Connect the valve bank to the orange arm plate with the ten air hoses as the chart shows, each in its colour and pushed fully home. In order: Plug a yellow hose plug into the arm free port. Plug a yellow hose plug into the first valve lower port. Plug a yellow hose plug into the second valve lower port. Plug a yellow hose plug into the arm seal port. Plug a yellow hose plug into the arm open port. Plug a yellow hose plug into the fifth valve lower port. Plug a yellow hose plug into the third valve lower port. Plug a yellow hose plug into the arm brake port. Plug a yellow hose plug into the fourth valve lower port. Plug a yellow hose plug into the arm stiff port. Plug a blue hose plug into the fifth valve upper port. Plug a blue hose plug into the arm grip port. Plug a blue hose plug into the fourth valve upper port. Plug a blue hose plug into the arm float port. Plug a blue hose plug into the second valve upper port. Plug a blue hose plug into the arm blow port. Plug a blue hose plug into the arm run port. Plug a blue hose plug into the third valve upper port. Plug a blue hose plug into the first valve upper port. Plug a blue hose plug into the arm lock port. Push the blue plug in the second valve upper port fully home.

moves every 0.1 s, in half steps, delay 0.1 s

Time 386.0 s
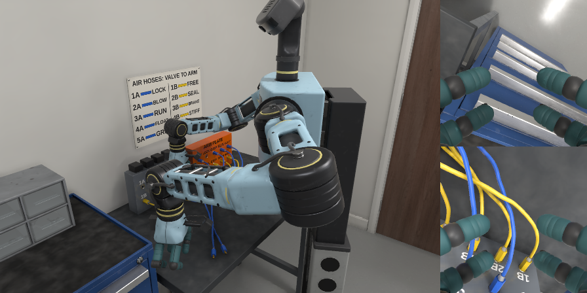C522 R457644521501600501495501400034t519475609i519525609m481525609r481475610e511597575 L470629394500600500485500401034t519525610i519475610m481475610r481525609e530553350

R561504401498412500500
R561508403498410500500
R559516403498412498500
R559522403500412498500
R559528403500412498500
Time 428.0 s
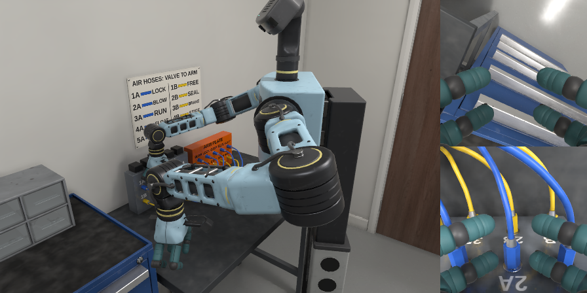C522 R433652532501600500437500422027t519478609i519521609m481521609r481479609e499587570 L470629394500600500485500401034t519525610i519475610m481475610r481525609e530553350

hold
hold
R502502500500498500500
hold
hold
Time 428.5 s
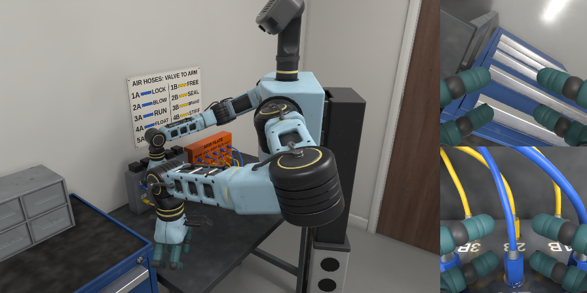C522 R433655532501600500438500422027t519478609i519521609m481521609r481479609e499587569 L470629394500600500485500401034t519525610i519475610m481475610r481525609e530553350

hold
R500496502t500505500i500495500m500495500r500505500
R500494504498502500500
Rt500505500i500495500m500495500r500505500
Rt500505500i500495500m500495500r500505500
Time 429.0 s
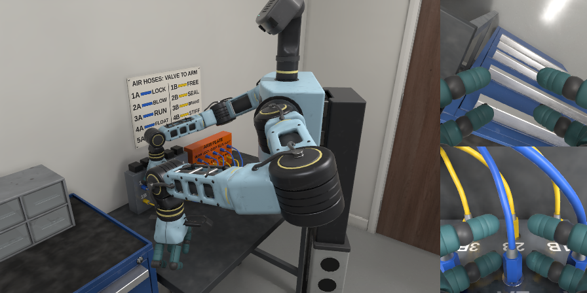C522 R432655532501600499438500422018t519483609i519517609m481517609r481483609e499587569 L470629394500600500485500401034t519525610i519475610m481475610r481525609e530553350

Rt500505500i500495500m500495500r500505500
R502498500t500505500i500495500m500495500r500503500
Rt500505500i500495500m500501500r500499500
Rt500505500i500495500m500501499
Rt500505500i500495500m500501499
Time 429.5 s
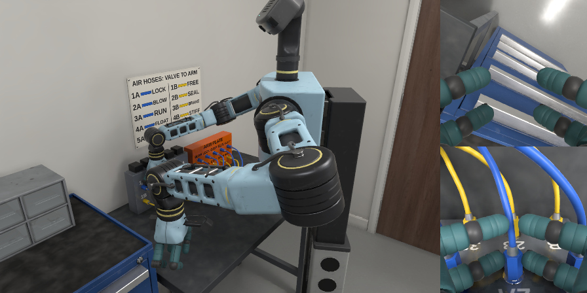C522 R432655532501600499437500422003t519491609i519510609m481515609r481484610e499587569 L470629394500600500485500401034t519525610i519475610m481475610r481525609e530553350

Rt500505500i500495500
Rt500506499i500495500
Rt500506499i500495500
R498498504t500503499i500494499
R494498508t500504496i500495496m500496498r500505497
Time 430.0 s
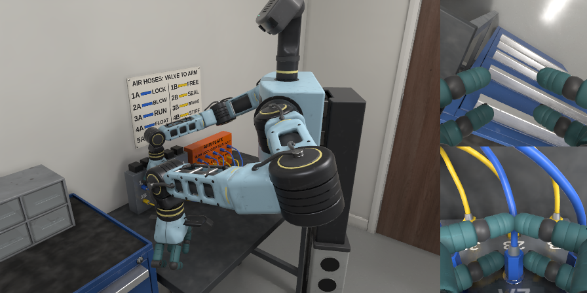C522 R432655532501600499437500422000t519494612i519507611m481516609r481484610e499587569 L470629394500600500485500401034t519525610i519475610m481475610r481525609e530553350

R488498512t500509491i500488489m500488492r500512492
R486500514t500512489i500485485m500485489r500515489
Rt500510492i500488490m500490494r500510494
Rt500508494i500491493m500495498r500506497
R492500510t500505496i500494496m500499500r500503499
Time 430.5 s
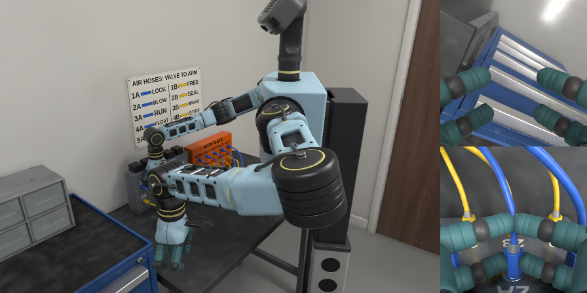C522 R431654533501600499438500422000t519494611i519506610m481511607r481488608e498587568 L471629393499600500485500401034t519525610i519475610m481475610r481525609e530553350

R496500506r500502499e496492502
R496502506500500500500
hold
hold
hold
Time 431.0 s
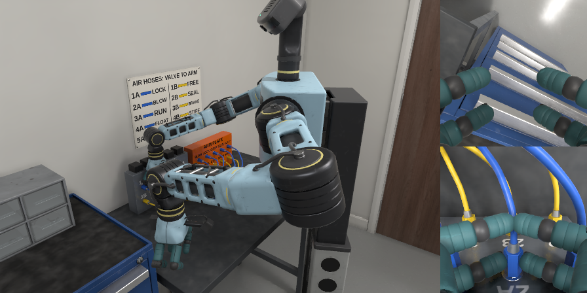C522 R431654533500600499438500422000t519494611i519507610m481512608r481487608e498586569 L471629394500600500485500401034t519525610i519475610m481475610r481525609e530553350

R498500506
R498500504
R500500502
R502502502
R504502500
R506502500
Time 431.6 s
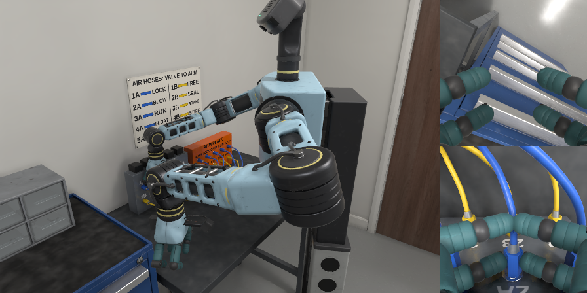C522 R432655533501600499438500422000t519494611i519507610m481512608r481487608e498586569 L470629394500600500485500401034t519525610i519475610m481475610r481525609e530553350

hold
hold
hold
R506500498
R508500496502500498500
R510500494
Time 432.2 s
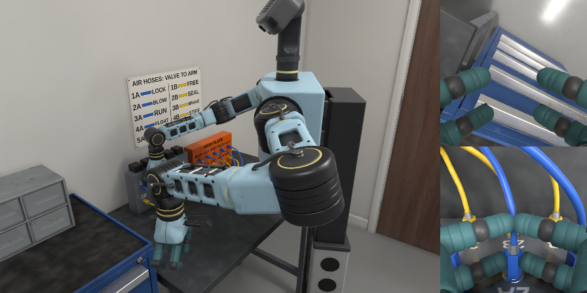C522 R432655532501600499438500422000t519494611i519507610m481512607r481487608e498586569 L470629394500600500485500401034t519525610i519475610m481475610r481525609e530553350

R510500494
R510502494500500500500
hold
hold
R508500496
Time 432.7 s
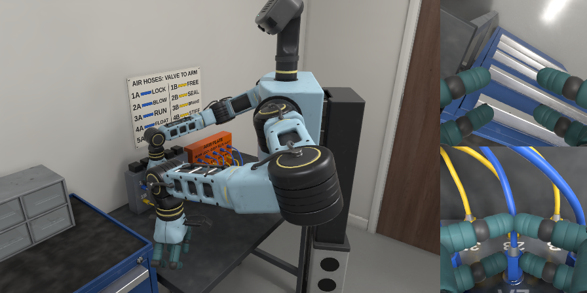C522 R433655532501600500438501422000t519494610i519506610m481512607r481487608e498586569 L470629394500600500485500401034t519525610i519475610m481475610r481525609e530553350

Ri500495496
hold
hold
hold
Rt500503498i500497497m500499500r500502499
Rt500495499i500504499m500503501r500498501
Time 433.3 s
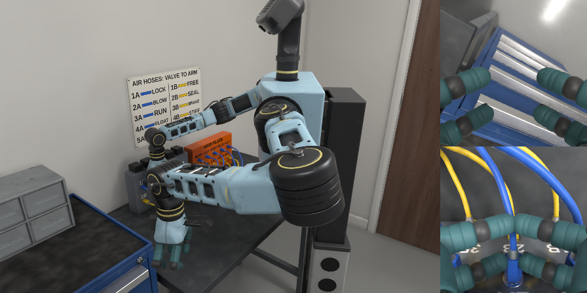C522 R433655531501600500438501422000t519495610i519506610m481512607r481487608e499587569 L470629394500600500485500401034t519525610i519475610m481475610r481525609e530553350

Rt500490498i500512499m500507501r500493501
Rt500488499i500514500m500509502r500492501
Rt500489500r500493501
hold
Rr500499500
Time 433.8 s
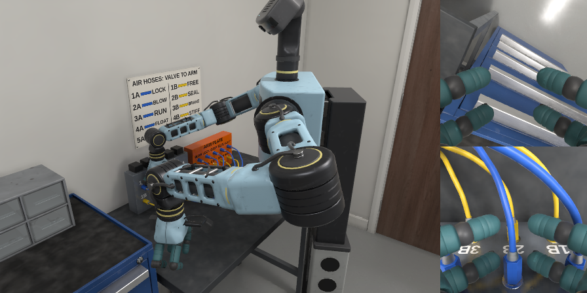C522 R433655531501600500438501422023t519480609i519520609m481520609r481479609e499587569 L470629394500600500485500401034t519525610i519475610m481475610r481525609e530553350

hold
R506500498
R514504492
R516506490
R514504494
hold
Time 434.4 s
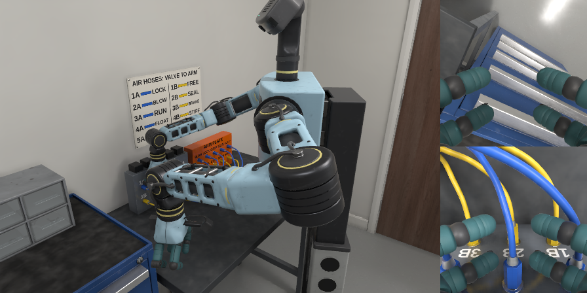C522 R435655530501600500438501422025t519479609i519521609m481521609r481479609e499587570 L470629394500600500485500401034t519525610i519475610m481475610r481525609e530553350

hold
hold
R504500502t500505500i500495500m500495500r500505500
R504502504498500502500
Rt500505500i500495500m500495500r500505500
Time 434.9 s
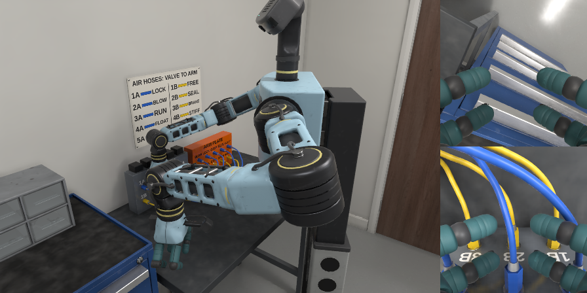C522 R435656530501600500438501422019t519483609i519518609m481518609r481482609e500587570 L470629394500600500485500401034t519525610i519475610m481475610r481525609e530553350

Rt500505500i500495500m500495500r500505500
Rt500505500i500495500m500495500r500505500
Rt500505500i500495500m500495500r500505500
Rt500505500i500495500m500495500r500505500
Rt500505500i500495500m500495500r500505500
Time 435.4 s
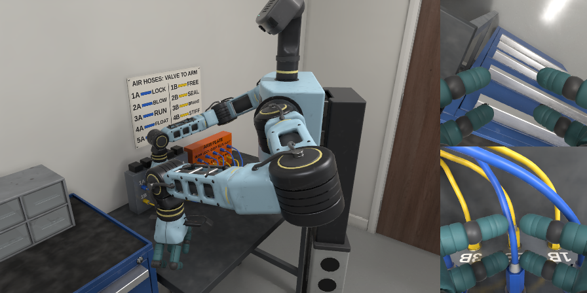C522 R435656530500600499438500422005t519490609i519511609m481512609r481489609e500588570 L470629394500600500485500401034t519525610i519475610m481475610r481525609e530553350

Rt500505500i500495500m500501500r500503500
Rt500505500i500495500m500501499r500499500
Rt500505500i500495500
Rt500506499i500494499
R498500504i500494499
R494498508t500504497i500495496m500496498r500504498
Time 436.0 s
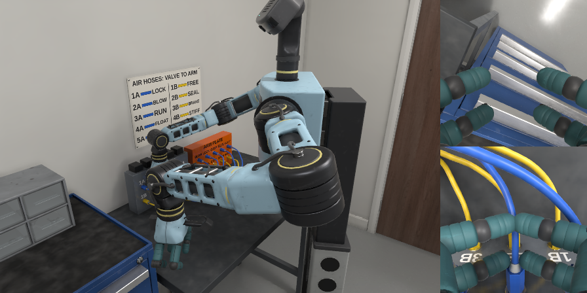C522 R435656530500600499438500422000t519495611i519507611m481512609r481489609e500588570 L470629394500600500485500401034t519525610i519475610m481475610r481525609e530553350

R488500512t500508493i500488490m500489493r500511493
R484500516t500511490i500484485m500485489r500515489
R484498518t500512488i500483483m500484487r500515487
Rt500513488i500481482m500484486r500516486
Rt500513487i500481481m500483485r500517485
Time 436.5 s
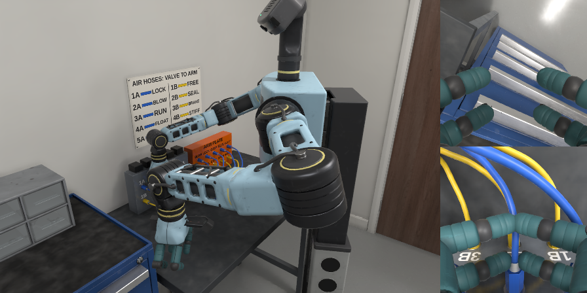C522 R435656531501600499438500422000t519496611i519506611m481510609r481491609e499587569 L471629393499600500485500401034t519525610i519475610m481475610r481525609e530553350

R486500516
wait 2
R490500512
R496500508500500498500
R500500504
R504500502
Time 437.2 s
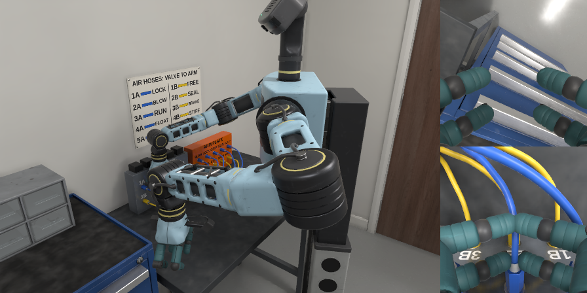C522 R435656531500600500438500421000t519496611i519506611m481510609r481491609e499587570 L471629393499600500485500401034t519525610i519475610m481475610r481525609e530553350

R506500500
R508500498
hold
hold
hold
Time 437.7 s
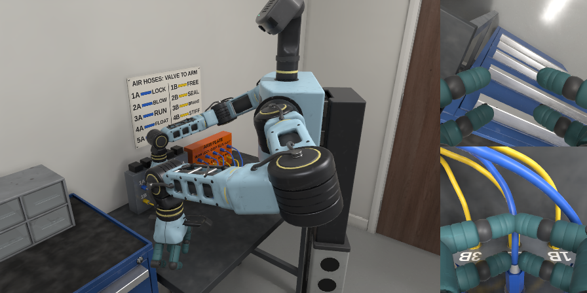C522 R435656531501600500438500421000t519496611i519506611m481510608r481491609e500588570 L470629394500600500485500401034t519525610i519475610m481475610r481525609e530553350

Rm500484486
Rt500506492i500489488m500490491r500510491
Rt500491497i500505496m500503498r500496498
Rt500481499i500516499m500513501r500485501
Rt500481501i500520501m500515502r500483502
Rt500486501i500515502m500513502
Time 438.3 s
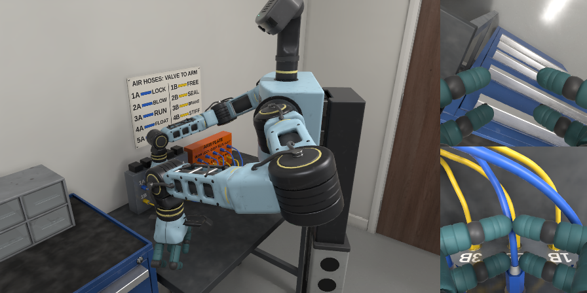C522 R436656530501600499438500421014t519483609i519514608m481517608r481484608e500588570 L470629394500600500485500401034t519525610i519475610m481475610r481525609e530553350

Rt500495501m500506501r500494501
Rt500499500r500498500
Ri500502500
Ri500502500
R504496502
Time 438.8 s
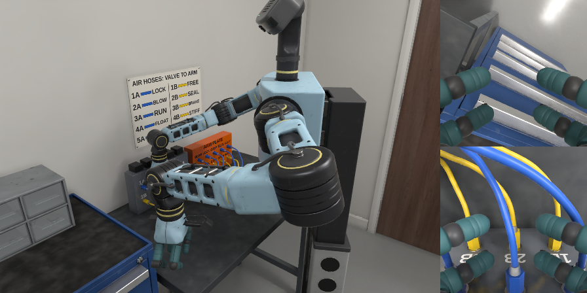C522 R436656530501600500438500421034t519475609i519525609m481525610r481475610e500588570 L470629394500600500485500401034t519525610i519475610m481475610r481525609e530553350

R506486500
R508474496
R518452488
R528436480i500499500
R534436478i500499500
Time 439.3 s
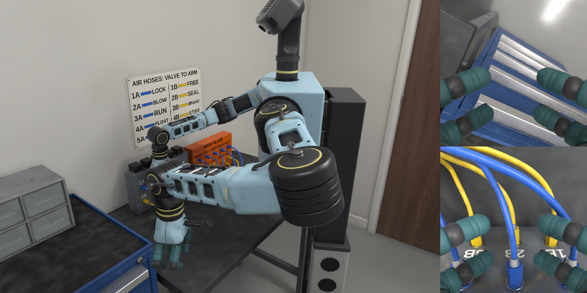C522 R438650528501600500438500422034t519475609i519525609m481525610r481475610e500586572 L470629394500600500485500401034t519525610i519475610m481475610r481525609e530553350

R530448480i500499500
R522466488i500501500
Ri500501500
hold
hold
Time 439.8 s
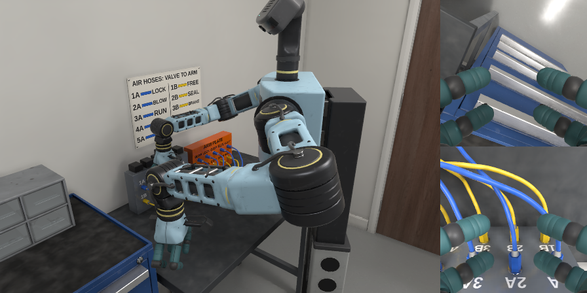C522 R441643526501600500438500422034t519475609i519525609m481525610r481475610e501585574 L470629394500600500485500401034t519525610i519475610m481475610r481525609e530553350

hold
R510488502502500502500t500497503i500503503m500503503r500497503
R518472502504500504500t500485515i500517518m500517518r500483518
R534448506508500510500t500474521i500530521m500530521r500470521
R548428507510500514500t500466517i500533517m500533517r500466517e519472538
R562408511514500518500
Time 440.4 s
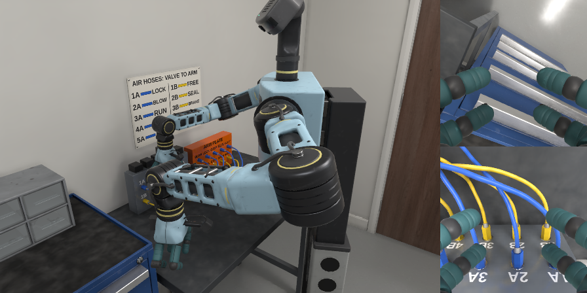C522 R444638526498600502438500422075t519454628i519546628m481546628r481454628e503583578 L470629394500600500485500401034t519525610i519475610m481475610r481525609e530553350

R568396511516502518500t500488501i500515501m500515501r500485501
R570394511516502518500t500495499
R564400509514500516500
R552420507512500514500
R536444506510500510500e500468514
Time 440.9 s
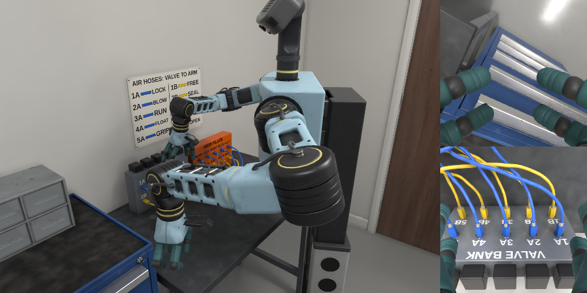C522 R457619528484598512438500422112t519435631i519566631m481566631r481434631e507576585 L470629394500600500485500401034t519525610i519475610m481475610r481525609e530553350

R522468504
hold
hold
hold
hold
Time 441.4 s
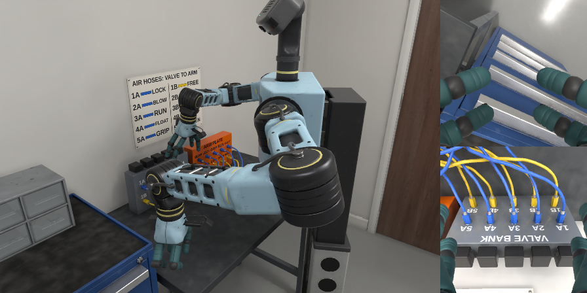C522 R460613528481597515438500422112t519434631i519566631m481566631r481434631e507573586 L470629394500600500485500401034t519525610i519475610m481475610r481525609e530553350

hold
hold
hold
hold
hold
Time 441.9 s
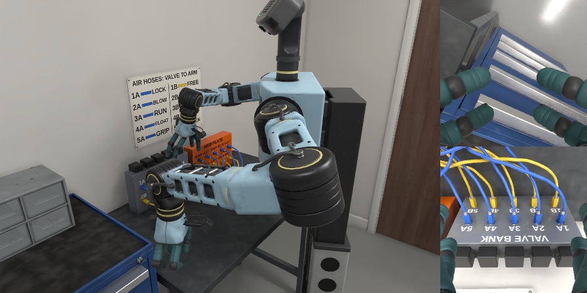C522 R460613528481597515438501422112t519434631i519566631m481566631r481434631e507573586 L470629394500600500485500401034t519525610i519475610m481475610r481525609e530553350

hold
hold
hold
hold
hold
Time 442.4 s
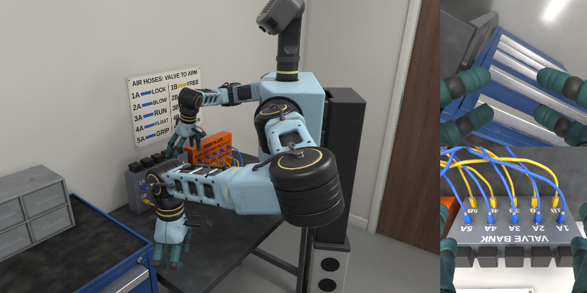C522 R460613528481597515438501422112t519434631i519566631m481566631r481434631e507573586 L470629394500600500485500401034t519525610i519475610m481475610r481525609e530553350

done
